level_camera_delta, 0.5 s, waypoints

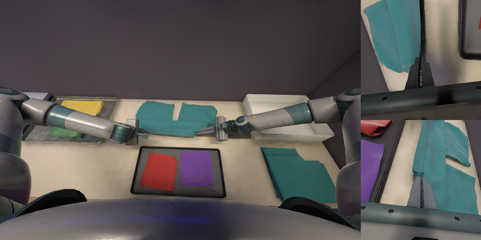R 118 692 384, -72 66 21, 3 -27 96, 4. L -237 687 389, 2 85 52, -3 52 -85, 3. Base. Camera 749, 0 82 57, 100 0 0

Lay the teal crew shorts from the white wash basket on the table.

R499529477504501497502 L500529475508500500498 B500500500
